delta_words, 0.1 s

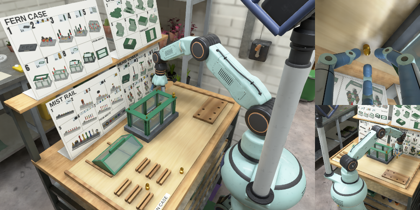R 11 751 1170, -4 99 -10, -53 -10 -84, 30, tips 0 -23 147, 20 12 147, -20 12 147. Base. Camera 810, 0 57 82, 100 0 0

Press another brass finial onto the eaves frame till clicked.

R up 1 tipaway 0 open 1t500500500i500500500m500500500 B500500500
